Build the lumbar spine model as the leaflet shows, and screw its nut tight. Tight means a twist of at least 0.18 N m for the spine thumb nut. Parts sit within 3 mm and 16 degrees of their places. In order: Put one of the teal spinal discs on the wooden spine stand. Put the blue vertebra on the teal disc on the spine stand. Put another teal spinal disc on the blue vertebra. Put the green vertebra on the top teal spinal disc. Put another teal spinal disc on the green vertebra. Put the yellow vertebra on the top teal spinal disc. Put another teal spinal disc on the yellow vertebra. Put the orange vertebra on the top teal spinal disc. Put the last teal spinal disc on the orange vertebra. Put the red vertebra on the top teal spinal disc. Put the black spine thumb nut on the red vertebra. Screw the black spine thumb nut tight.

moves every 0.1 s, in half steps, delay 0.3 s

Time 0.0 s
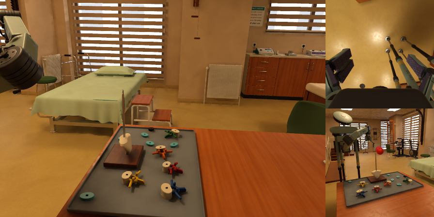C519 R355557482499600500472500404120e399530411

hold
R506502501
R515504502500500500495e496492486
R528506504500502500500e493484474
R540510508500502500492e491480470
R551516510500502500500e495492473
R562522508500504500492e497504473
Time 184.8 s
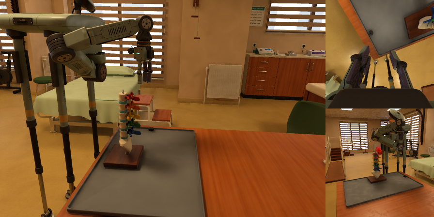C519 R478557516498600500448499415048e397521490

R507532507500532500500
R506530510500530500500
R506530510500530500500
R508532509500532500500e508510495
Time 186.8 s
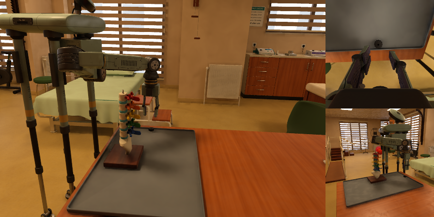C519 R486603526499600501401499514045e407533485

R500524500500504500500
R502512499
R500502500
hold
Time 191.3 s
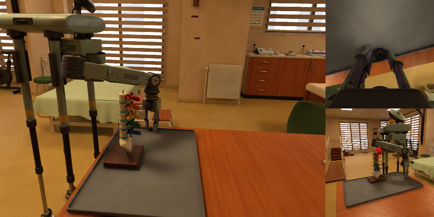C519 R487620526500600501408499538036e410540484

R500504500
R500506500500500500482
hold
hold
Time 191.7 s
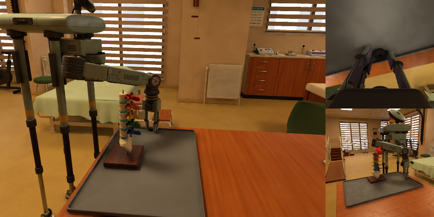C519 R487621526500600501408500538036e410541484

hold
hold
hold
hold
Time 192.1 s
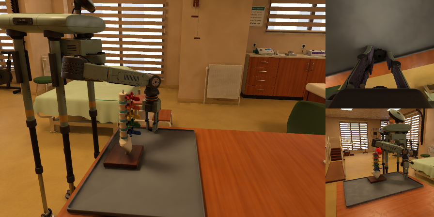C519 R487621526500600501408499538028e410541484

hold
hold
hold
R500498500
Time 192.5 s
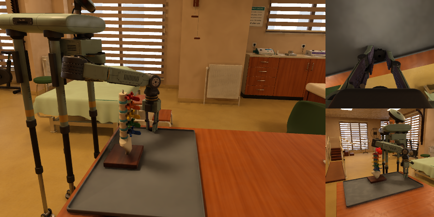C519 R487621526500600501408499538028e410541484

R500494500
R500490500
R501486502
R501480502
R500474500
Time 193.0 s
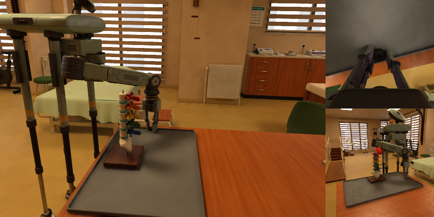C519 R487621526500600501408499538027e410541484

R500462496500498500500
R500452496500492500500
R501446497501480502500
R502444496501470502500
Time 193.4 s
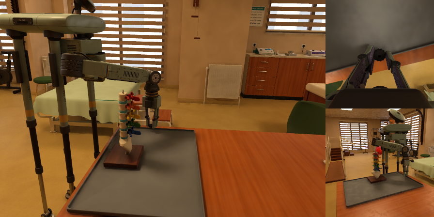C519 R487615526500600501408500538027e410538484

R502448499500466500500
R500456500500464500500
R500458500500464500500
R500460500501464502500
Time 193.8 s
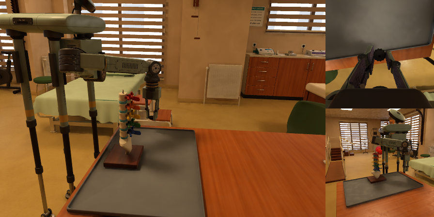C519 R488603525500600501402499522027e408534485

R500458500500464500500
R501458502500464500500
R500460500498464501500
R500462500500464500500
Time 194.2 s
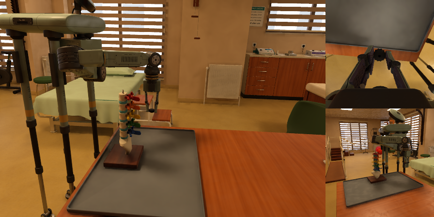C519 R488594525499600501400499494027e407532486

R498462501500464500500
R496460500501464502500
R498460501501464502500
R500460500500464500500
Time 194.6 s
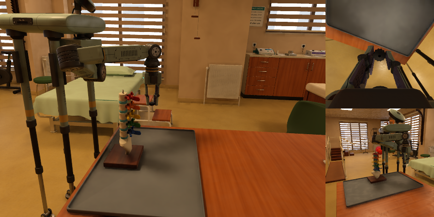C519 R488585525500600501405500467027e407531486

R499460498500464500500
R501460497500464500500
R502458499500464500500
R501458502498464501500
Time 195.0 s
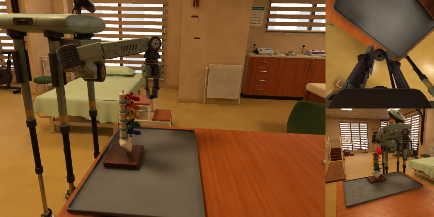C519 R487576525499600501418500443027e407531486

R500456500498464501500
R498458501500464500500e509490504
R497456499500464500500e501476509
R498456501500464500500e497466514
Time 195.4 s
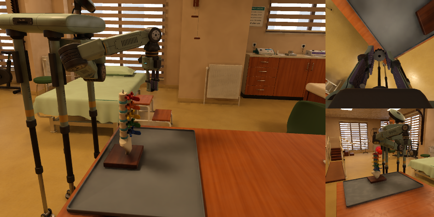C519 R487567525499600500437499422027e409530486

R500458500500464500500e502474511
R499460498500466500500
R499460498500464500500
R500462500500464500500
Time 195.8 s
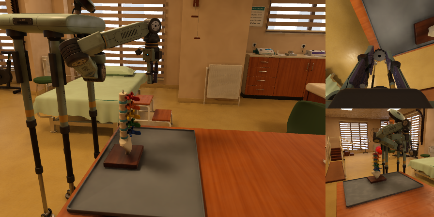C519 R487557525499600500461500408027e410526488

R500462500500466500500
R498464501500470500500
R498470501500474500500
R497478499498478501500e508492505
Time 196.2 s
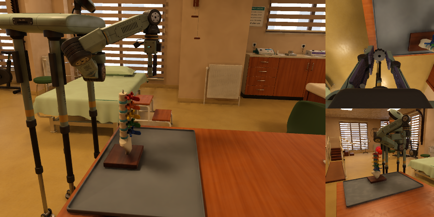C519 R487548525500600500487500401027e413525489

R497484499498484501500e501488506
R500488500500490500500e500490504
R500494500500494500500e499494503
Re498496501
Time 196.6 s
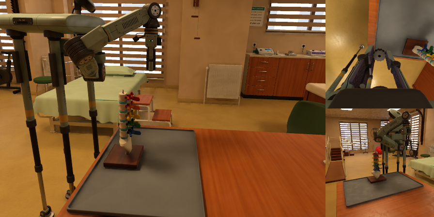C519 R486542525499600499506499400027e415524489

hold
hold
hold
B500497500
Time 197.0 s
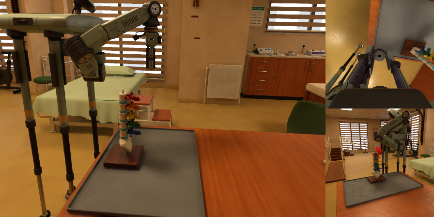C519 R486541525499600499510499400027e415522490

B500492500
B500487500
B499483500
B499478500
B499473501
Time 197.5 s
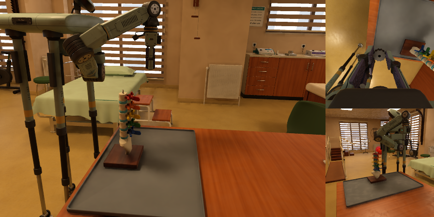C519 R486541523499600499510499400027e415522489

B500469501
B500466500
B499463500
B499461500
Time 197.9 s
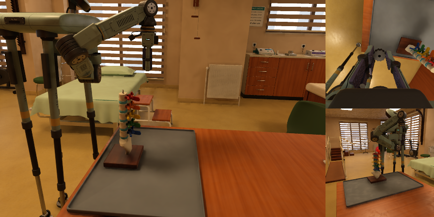C519 R482541513499600499510499400027e412522480

B499459501
B499458501
B499457500
B499458500
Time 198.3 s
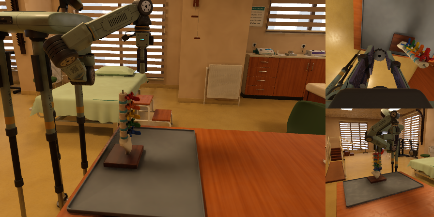C519 R478541498499600499510499400027e407522465

B499459501
B499461501
B499463500
B499466500
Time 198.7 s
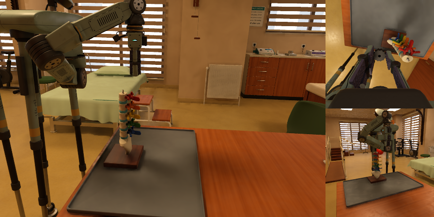C519 R472541480499600499510499401027e401522447

B499469500
B500472500
B500476500
B500481501
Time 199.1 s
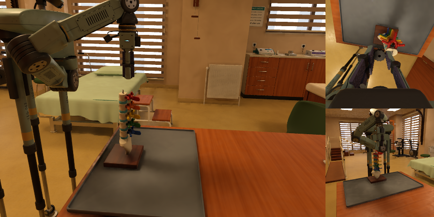C519 R467541465499600499510499401027e397522431

R501500502 B499486501
B499491500
hold
hold
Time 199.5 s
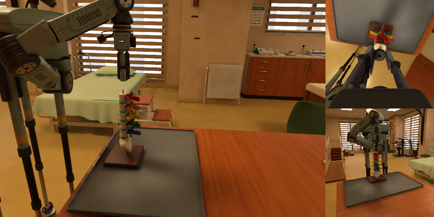C519 R465541456499600499510500401027e394522421

hold
hold
hold
R501502502500498500500
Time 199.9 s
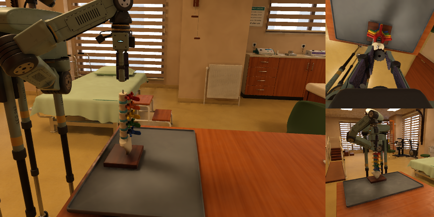C519 R464541455499600499510499401027e393522419

R500506504500496500500
R499512503500494500500
R498514501500492500500
R499516503500494500500
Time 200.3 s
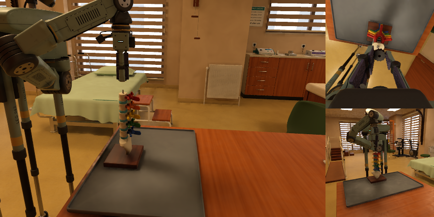C519 R464541455499600499511499401027e393522419

R499516503500496500500
R498516501
R499514498
R499512498
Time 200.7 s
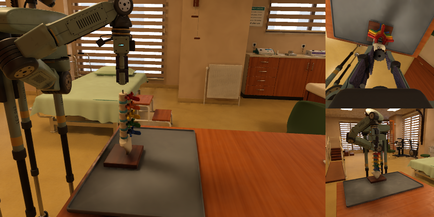C519 R464545455499600499516499401027e393525418

R500510500
hold
R500502500
hold
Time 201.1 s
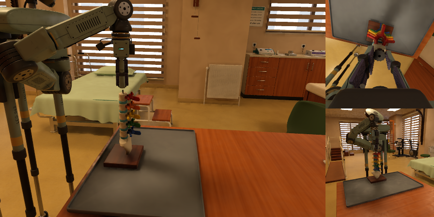C519 R464548455499600499517499401027e393527417

hold
R501500502
R501502502
R501504502
R501504502
R501502502
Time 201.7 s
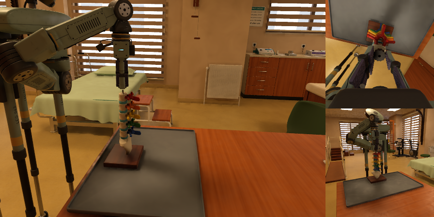C519 R464548455499600499516499401027e393527417

R501502502
hold
hold
hold
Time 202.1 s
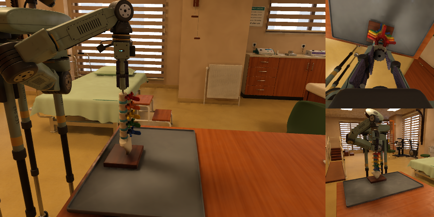C519 R464549456499600499516499401027e393527417

hold
R500502500
R500504500
R500504500
R500504500e492492503
R499504498e486484504
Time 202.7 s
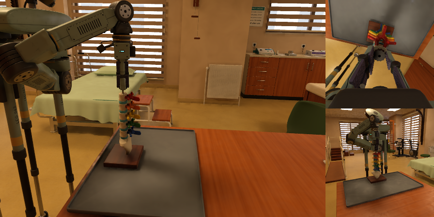C519 R464549456499600499516499401027e393528417

Re490488504
R500500500
hold
hold
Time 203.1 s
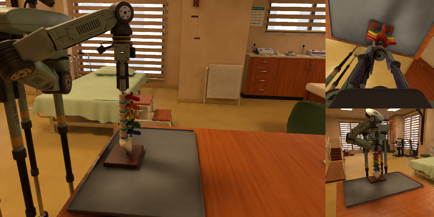C519 R464550456499600499516499401027e391526417

hold
R500502500
hold
R500502500
R500502500
R500504500
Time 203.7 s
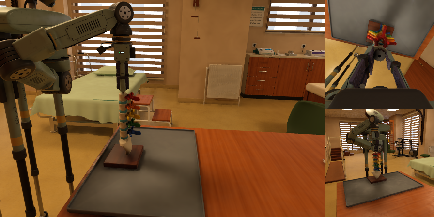C519 R464550456499600499516499401027e391526418

R500502500
hold
hold
hold
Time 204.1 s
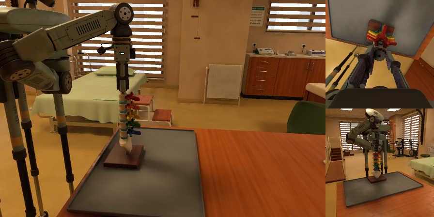C519 R464551456499600499516499401027e391526417

R501502502
hold
R500502500
R500504500
hold
R500502500
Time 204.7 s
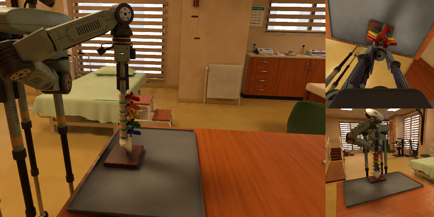C519 R464551456499600499516499401027e391526417

hold
hold
R501502502500508500500
R501502502500520500500
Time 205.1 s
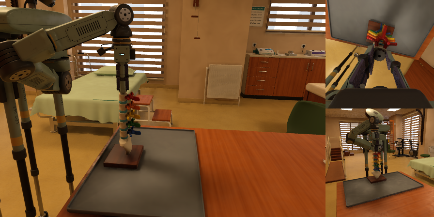C519 R464552456499600499516499401027e391526417

R501502502500530500500
R501502502500540500500
R500502500500548500500
R500502500500552500500e480470513
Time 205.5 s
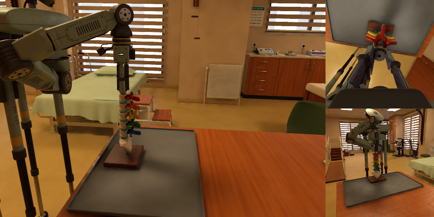C519 R464552456499600499507499400027e391526417

R500502500500554500500
R500502500500554500500
R500502500500554500500e497494502
R500502500499554498500e501502497
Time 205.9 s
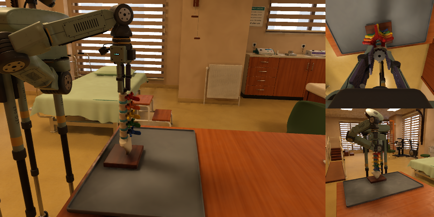C519 R464552456499600500471499404027e387521419

R500502500500554500500e500500500
R500502500500554500500e503504498
R500502500500554500500
R500502500500554500500e493488507
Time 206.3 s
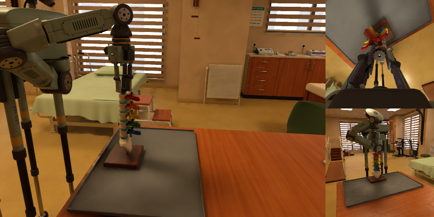C519 R464552456499600500436499424027e386518420

R500502500500554500500e500500500
R500500500500552500500e502502499
R500500500500554500500e498498501
R500500500500554500500e502504499
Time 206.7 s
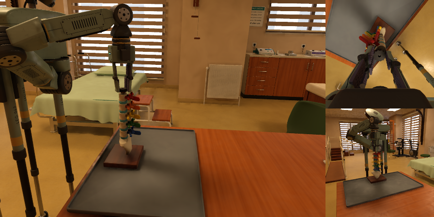C519 R463552456499600500410499456027e385517421

R500502500498548501500
R498502501498542501500e503504498
R498502501500534500500e509516492
R500502500500524500500
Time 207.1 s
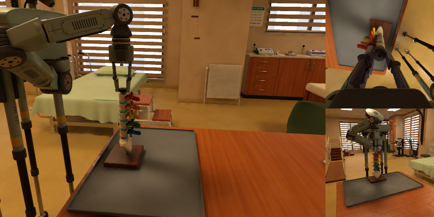C519 R463552456499600501400499494027e385518421

R500502500500512500500
R500502500500504500500
hold
hold
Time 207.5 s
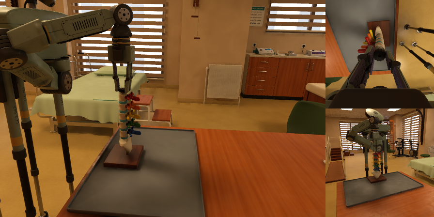C519 R463552457500600500402499517027e386518420

R498502501500510500500
R498502501500524500500
R500502500500540500500e500502500
R500502500500552500500e505508497
